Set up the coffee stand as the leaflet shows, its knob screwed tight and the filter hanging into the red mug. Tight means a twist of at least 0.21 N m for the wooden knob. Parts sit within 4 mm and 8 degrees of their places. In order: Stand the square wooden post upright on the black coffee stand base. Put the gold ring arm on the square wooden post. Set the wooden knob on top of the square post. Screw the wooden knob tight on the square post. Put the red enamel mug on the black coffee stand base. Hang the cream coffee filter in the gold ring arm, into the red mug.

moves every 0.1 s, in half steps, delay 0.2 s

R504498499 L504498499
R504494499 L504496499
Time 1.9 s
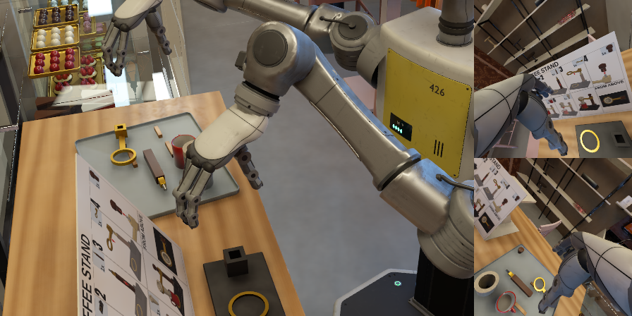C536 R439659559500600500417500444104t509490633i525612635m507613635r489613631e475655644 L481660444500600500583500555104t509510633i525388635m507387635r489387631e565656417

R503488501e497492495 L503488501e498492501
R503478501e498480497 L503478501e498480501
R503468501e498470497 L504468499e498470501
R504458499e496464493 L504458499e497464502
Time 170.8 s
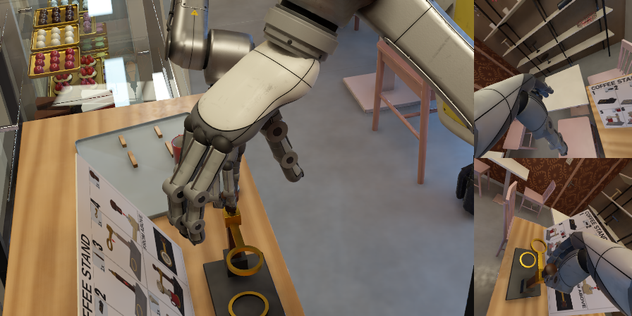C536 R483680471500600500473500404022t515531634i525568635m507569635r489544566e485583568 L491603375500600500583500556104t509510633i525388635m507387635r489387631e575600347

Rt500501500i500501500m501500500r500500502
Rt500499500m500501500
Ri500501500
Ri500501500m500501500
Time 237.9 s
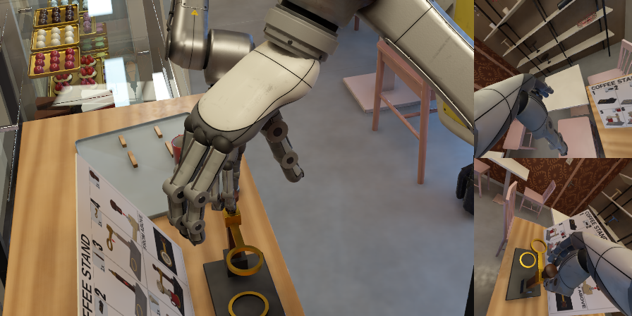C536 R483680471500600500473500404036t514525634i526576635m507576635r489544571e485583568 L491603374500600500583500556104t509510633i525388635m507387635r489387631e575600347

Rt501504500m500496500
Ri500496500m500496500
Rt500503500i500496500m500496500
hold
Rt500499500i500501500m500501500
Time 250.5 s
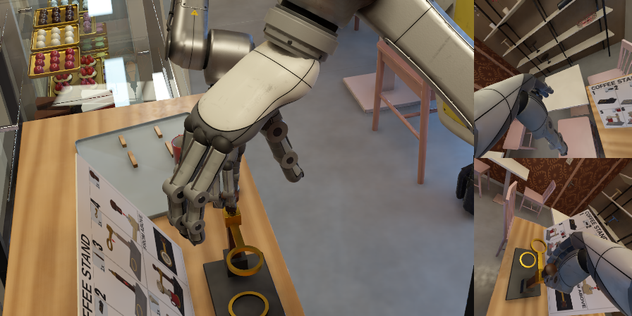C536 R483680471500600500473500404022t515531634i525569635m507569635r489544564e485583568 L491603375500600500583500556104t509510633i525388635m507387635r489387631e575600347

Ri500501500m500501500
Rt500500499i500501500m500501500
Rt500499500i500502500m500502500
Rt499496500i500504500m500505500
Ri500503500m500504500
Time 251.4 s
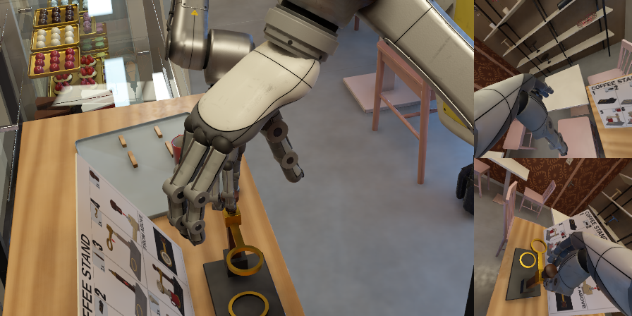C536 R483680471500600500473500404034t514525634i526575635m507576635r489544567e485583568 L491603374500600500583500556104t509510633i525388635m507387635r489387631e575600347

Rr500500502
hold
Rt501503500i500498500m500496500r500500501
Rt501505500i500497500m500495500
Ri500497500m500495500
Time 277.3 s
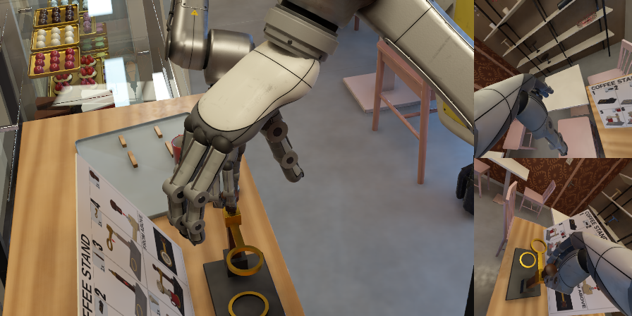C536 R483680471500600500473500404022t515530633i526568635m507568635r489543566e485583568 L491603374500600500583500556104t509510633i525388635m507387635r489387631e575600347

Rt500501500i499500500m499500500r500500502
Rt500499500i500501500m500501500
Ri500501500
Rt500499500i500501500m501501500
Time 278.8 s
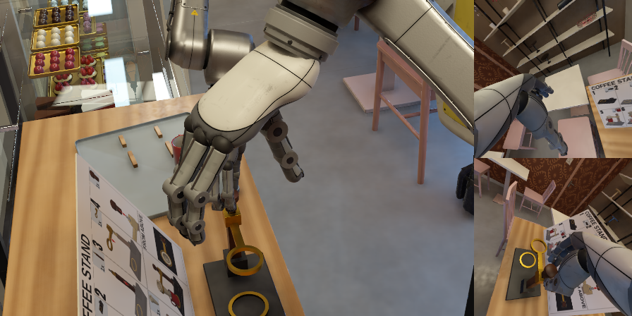C536 R483680471500600500473500404035t514525634i525576635m507576635r489544571e485583568 L491603374500600500583500556104t509510633i525388635m507387635r489387631e575600347

Ri500496500m500495500
Rt501505500i500494500m500496500
Rt500504499i500497499m500498499
Rt501512497i499494499m500495498r500500498
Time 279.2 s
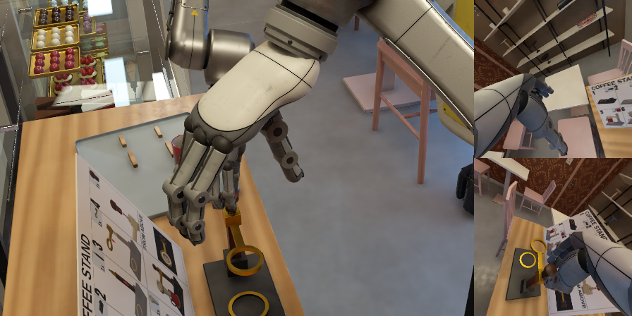C536 R483680471500600500473500404027t515529635i525572636m507571635r489544571e485583568 L491603375500600500583500556104t509510633i525388635m507387635r489387631e575600347

Rt502520494i499492497m499492496r500500497
Rt502521493i499491497m499491496r500500497
Rt502521493i499490497m500490496r500500497
Rt501520494m500491497r500500497
Rt501520494r500500497
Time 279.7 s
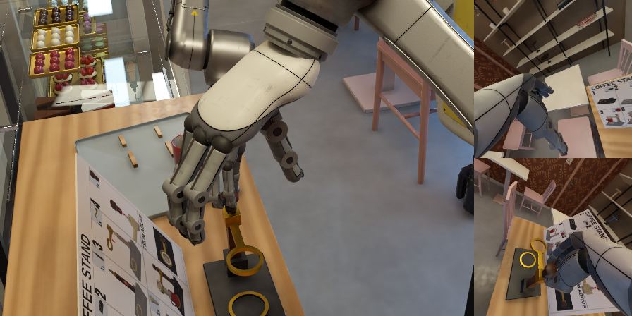C536 R483680471500600500473500404022t516532634i526569635m506569634r489544568e485583568 L491603375500600500583500556104t509510633i525388635m507387635r489387631e575600347

Rt501520494r500500497
Rt501519494r500501497
Rt500510498i499496499m500496499r500500499
Rt500501500i500501500m501500500r500500502
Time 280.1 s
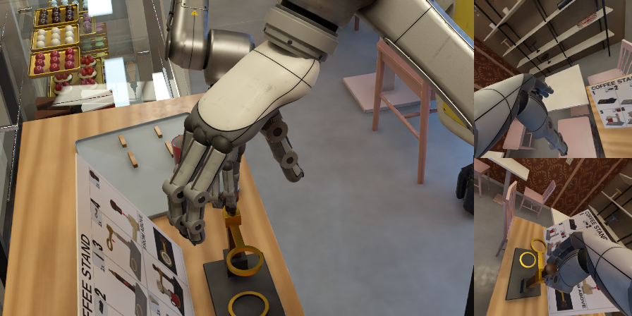C536 R483680471500600500473500404022t515532634i526569635m506569635r489544565e485583568 L491603375500600500583500556104t509510633i525388635m507387635r489387631e575600347

Rt500499500m500501500
Ri500501500
Rt500500499i500501500m500501500
Rt500500499m500501500
Rt499496500i500505500m500505500
Rt499495500m500505500r500499503
Ri500504500r500499504
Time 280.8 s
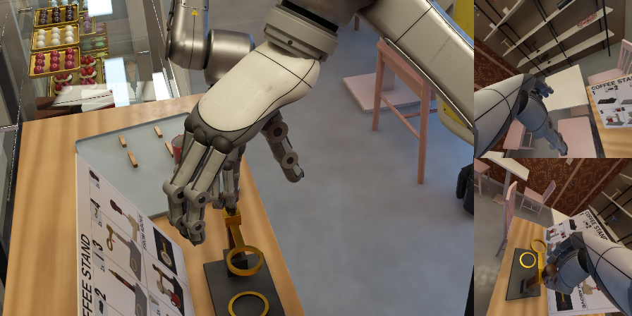C536 R483680471500600500473500404028t515528634i526572635m507572635r489544566e485583568 L491603374500600500583500556104t509510633i525388635m507387635r489387631e575600347

Rt500499500r500500504
Ri500501500
Rr500500502
Rm500501500r500500501
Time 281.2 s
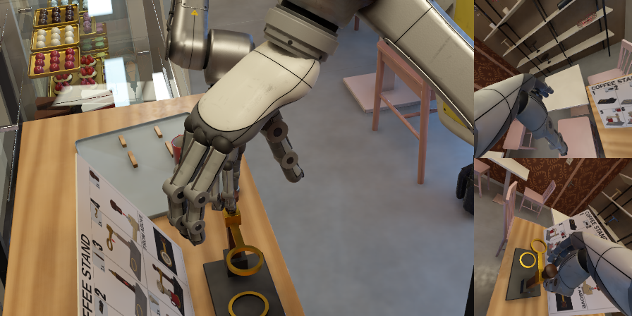C536 R483680471500600500473500404035t514525634i526576635m507576635r489543571e485583568 L491603374500600500583500556104t509510633i525388635m507387635r489387631e575600347

hold
Rt500503500i500497500m500497500
Rt501504500i500496500m500496500
Rt501504500i500496500m500496500
Rt501504500i500496500m500496500
Ri500496500m500496500
Rt500501500i499500500m500499500
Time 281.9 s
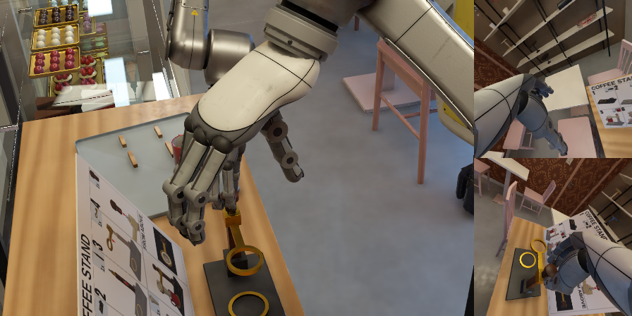C536 R483680471500600500473500404028t515528634i526572635m507573635r489543571e485583568 L491603375500600500583500556104t509510633i525388635m507387635r489387631e575600347

Rt500508498i499498499m500497499r500500498
Rt501518495i499493498m500494497r500500497
Rt502523493i499490497m500491496r500500497
Rt502521493r500500497
Rt502522493i499489497m499489496r500500497
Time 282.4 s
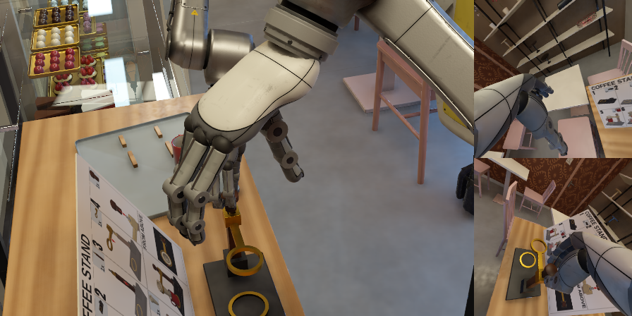C536 R483680471500600500473500404023t515531634i525570635m507570635r489544569e485583568 L491603375500600500583500556104t509510633i525388635m507387635r489387631e575600347

Rt502522493r500500497
Rt502521493i498489497r500500497
Rt502521493i498490497r500501497
Rt501520494m500491497r500501497
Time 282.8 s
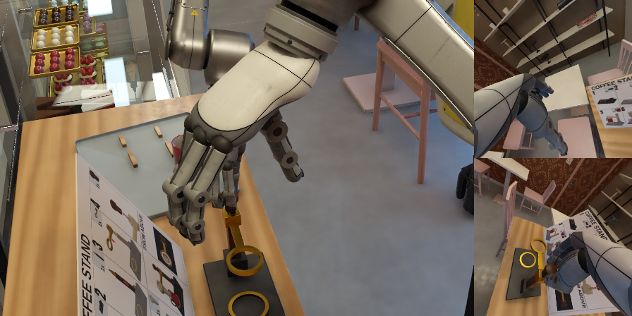C536 R483680471500600500473500404021t515532634i526569635m506569634r489544565e485583568 L491603375500600500583500556104t509510633i525388635m507387635r489387631e575600347

Rt501510498i499495499m500496499r500500499
Rt500501500i501500500m500499500r500499502
Rt500499500m500501500
Ri500501500
Ri500501500m500501500
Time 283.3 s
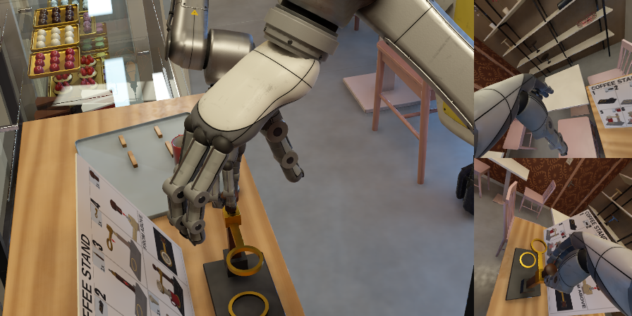C536 R483680471500600500473500404024t515530634i526569635m506570635r489544564e485583568 L491603374500600500583500556104t509510633i525388635m507387635r489387631e575600347

Rt500500499i500502500m500501500
Rt499497500i500504500m500505500
Rt499496500i500504500
Rm500503500
Ri500502500m500501500r500500503
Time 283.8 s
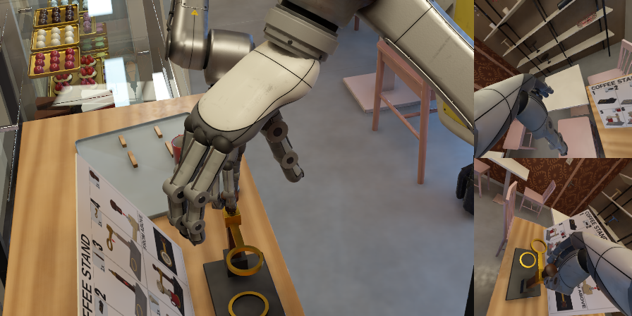C536 R483680471500600500473500404031t515527634i526573635m506574635r489543565e485583568 L491603374500600500583500556104t509510633i525388635m507387635r489387631e575600347

Rm500501500r500500505
Ri499502500r500500505
Rm501501500
Rr500500502
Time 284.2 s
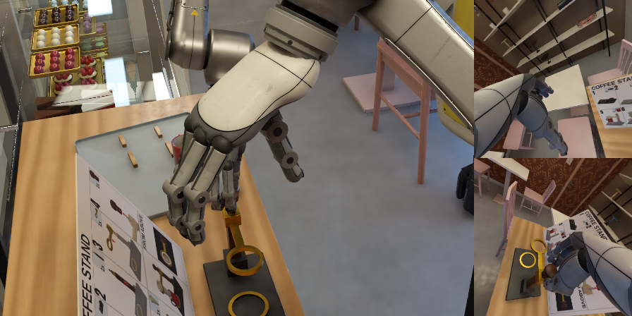C536 R483680471500600500473500404035t514525634i526576635m506576635r489543569e485583568 L491603374500600500583500556104t509510633i525388635m507387635r489387631e575600347

Rt500503500i500497500m500497500
Rt501505500i500496500m500496500
Rm500496500
Rt501504500i500496500m500496500
Rt500499500i500496500m500496500
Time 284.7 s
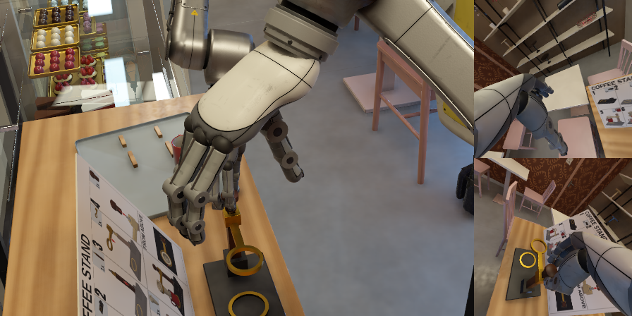C536 R483680471500600500473500404028t515529634i525573635m507573635r489543571e485583568 L491603374500600500583500556104t509510633i525388635m507387635r489387631e575600347

Rt500499500i500501500m500501500
Rt501508498i500498499m500498499r500500499
Rt501514497i499496499m500495498r500500497
Rt501511497i500496499
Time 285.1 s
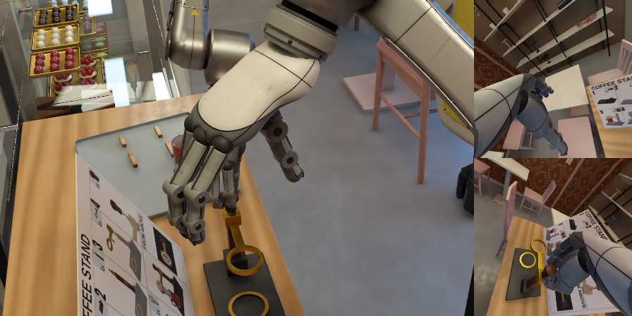C536 R483680471500600500473500404026t515529634i525571635m507571635r489543571e485583568 L491603374500600500583500556104t509510633i525388635m507387635r489387631e575600347

Rt501511497i500496499r500500497
Rt501513497i499495499m500494498r500500497
Rt501515496i499494499m500493498r500500497
Rt501516496r500500497
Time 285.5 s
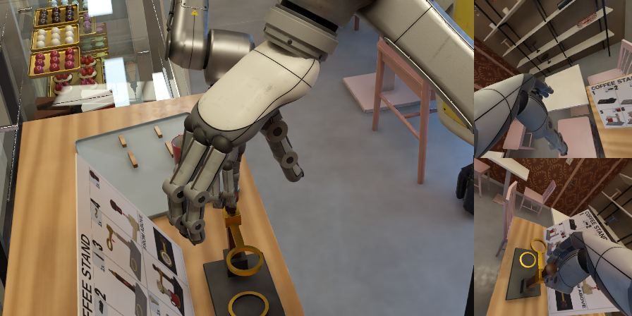C536 R483680471500600500473500404023t515531634i526570635m507570635r489543567e485583568 L491603375500600500583500556104t509510633i525388635m507387635r489387631e575600347

Rt500508498i500497499m500496499r500500499
Rt500499500i500500499m500500499r500500502
Ri500501500m500501500
Rt500499500i500501500m500501500
Ri500502500m500501500
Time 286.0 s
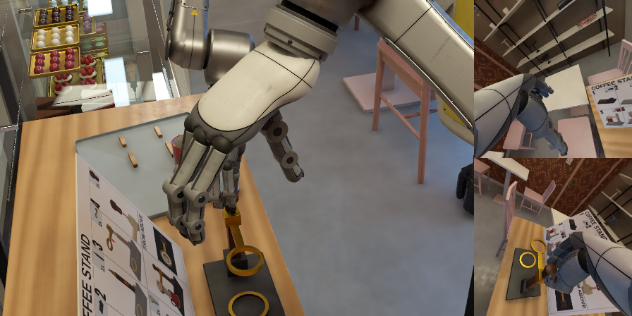C536 R483680471500600500473500404025t515530634i526570635m507570635r489543566e485583568 L491603375500600500583500556104t509510633i525388635m507387635r489387631e575600347

Rt500499500m500502500
Rt500497500i500503500m500504500
Rm500503500
Rm500502500
Ri500502500m500502500r500500502
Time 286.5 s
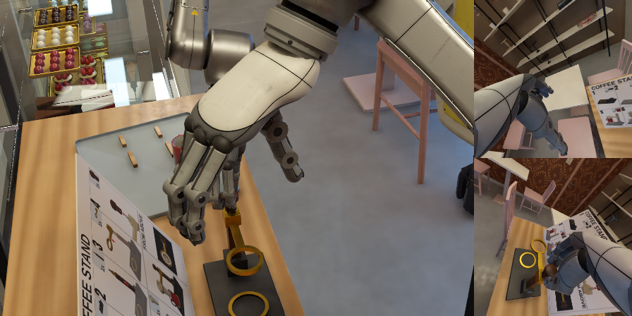C536 R483680471500600500473500404030t515527634i526573635m507574635r489543567e485583568 L491603374500600500583500556104t509510633i525388635m507387635r489387631e575600347

Rt500499500r500500503
Ri500502500r500500503
Rr500500502
Rt500499500
Rt500503500i500498500m500497500r500500501
Rt501504500m500496500
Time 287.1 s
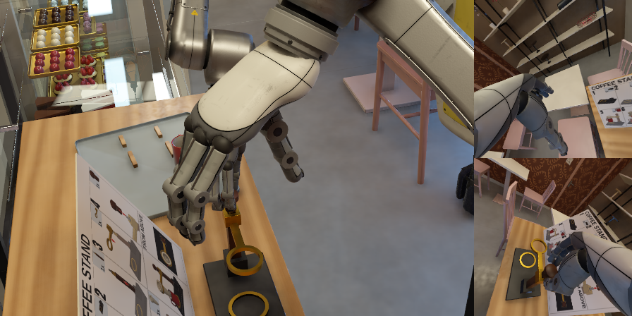C536 R483680471500600500473500404035t514525634i526576635m507576635r489543571e485583568 L491603375500600500583500556104t509510633i525388635m507387635r489387631e575600347

Ri500497500m500496500
Rt501503500i500497500m500496500
Rt500500501m500496500
Rt500498500i500497500
Ri500497501m500501500
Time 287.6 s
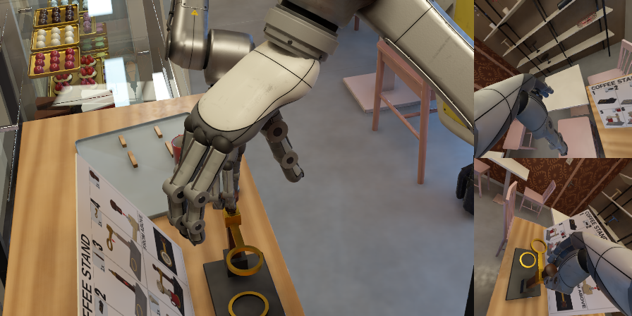C536 R483680471500600500473500404028t515529634i526573635m507572635r489543571e485583568 L491603375500600500583500556104t509510633i525388635m507387635r489387631e575600347

hold
Rt501509499i499500500m499497499r500500499
Rt501514497i499498498m499493498r500500497
Rt501514497
